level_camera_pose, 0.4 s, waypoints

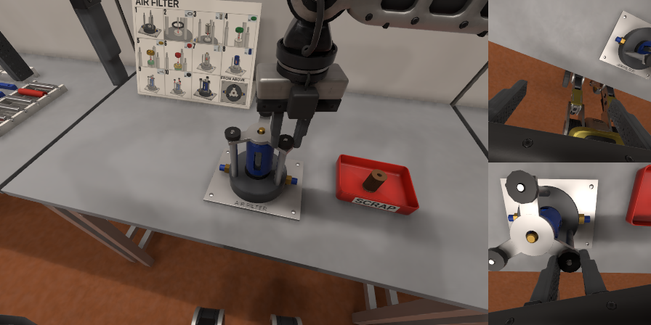R 72 248 259, -1 100 0, 100 1 1, 27. L -204 113 233, 0 100 0, 100 0 -9, 110. Base. Head 5 50. Camera 426, 0 77 64, 100 0 0
R518562315499600500600501501027 L449528308500600500600500491110 B500500500 E500500

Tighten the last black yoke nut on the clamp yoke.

R518562315499600500587501450000 E500499
